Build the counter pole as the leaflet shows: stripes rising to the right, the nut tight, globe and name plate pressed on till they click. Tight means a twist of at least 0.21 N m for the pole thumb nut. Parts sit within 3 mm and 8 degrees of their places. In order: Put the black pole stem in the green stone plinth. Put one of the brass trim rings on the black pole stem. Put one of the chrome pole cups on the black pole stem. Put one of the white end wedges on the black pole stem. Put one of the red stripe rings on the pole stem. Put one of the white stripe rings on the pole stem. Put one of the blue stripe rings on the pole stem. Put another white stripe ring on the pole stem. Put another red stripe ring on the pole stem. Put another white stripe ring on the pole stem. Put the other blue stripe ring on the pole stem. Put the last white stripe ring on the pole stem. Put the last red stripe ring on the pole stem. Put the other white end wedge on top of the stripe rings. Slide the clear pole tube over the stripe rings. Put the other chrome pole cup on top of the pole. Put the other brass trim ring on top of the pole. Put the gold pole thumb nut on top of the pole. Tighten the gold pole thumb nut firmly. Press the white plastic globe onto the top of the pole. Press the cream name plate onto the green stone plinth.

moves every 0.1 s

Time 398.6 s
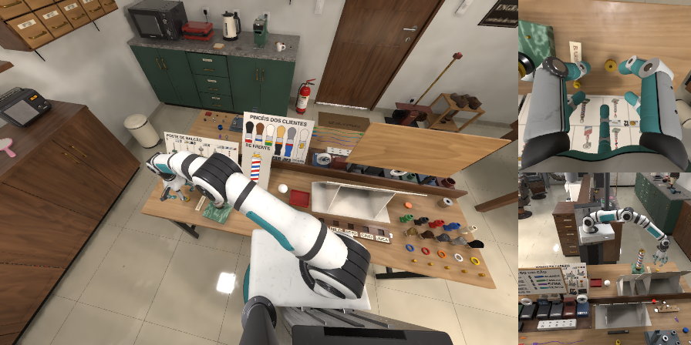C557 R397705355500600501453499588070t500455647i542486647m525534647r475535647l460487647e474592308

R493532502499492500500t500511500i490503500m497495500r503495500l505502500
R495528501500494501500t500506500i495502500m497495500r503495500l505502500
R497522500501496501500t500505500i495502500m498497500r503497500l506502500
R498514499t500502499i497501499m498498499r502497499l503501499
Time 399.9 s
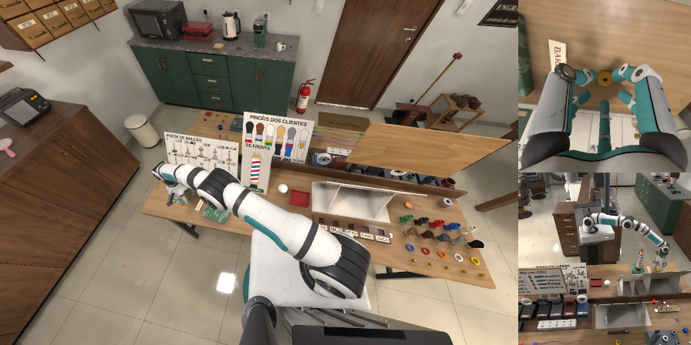C557 R394720356500600500444500583048t500468647i530490646m519526646r481526646l469490646e471609309

R501509499
R501516498
R500519498500500501500
R501516498
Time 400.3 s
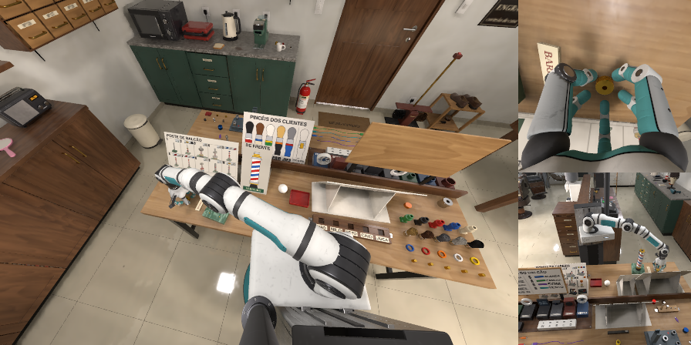C557 R394727356500600500444500583048t500468647i530490646m519526646r481526646l469490646e471615309

R501510499
hold
hold
hold
R502499499t500502500i499501500m499499500r501499500l501500500
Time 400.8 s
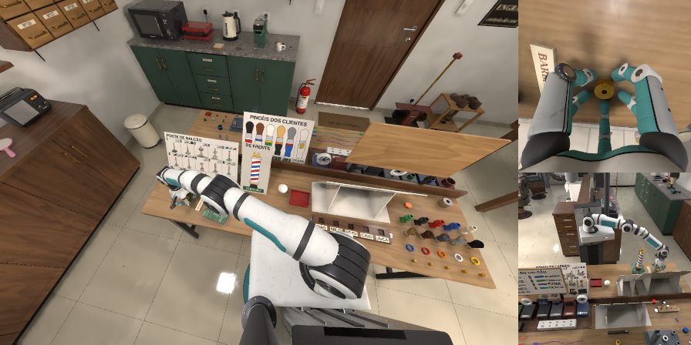C557 R394729356500600500444500583048t500468647i530490646m519526646r481526646l469490646e471618309

Rt500504500i497501500m498497500r502497500l504501500
Rt500503499i496502499m497497499r503496499l504501499
Rt500501500i499500500m500500501r500499500l500500501
Rt500502500i497501500m499498500r501498500l502501500
Rt500503501i497501501m498497501r502497501l503501501
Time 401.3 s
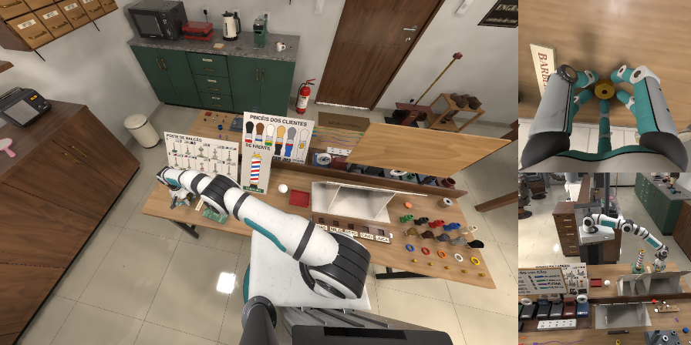C557 R394729356500600500444500583042t500471646i528491646m517524647r483523646l472491646e471618309

Rt500501499i498500499m499498499r501499499l502501499
Rt500505498i493502497m495494497r504494497l507502497
Rt500508497i489504495m493490495r507490495l512504495
Rt500509497i489504495m493490495r507490495l512504495
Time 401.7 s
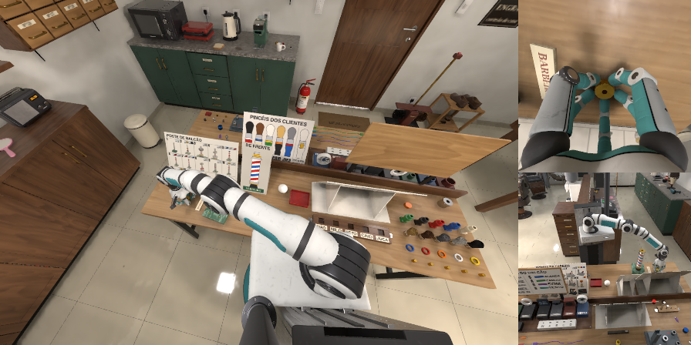C557 R394729356500600500444500583029t500477645i521493644m513518644r487518644l478493644e471618309

Rt500497501i504499502m503503502r497504502l496499502
Rt500499501i501500501m500501501r500501501l499500501
Rt500503499i496501498m497496498r503497498l504501498
Rt500507497i491503496m494492496r506492496l509503496
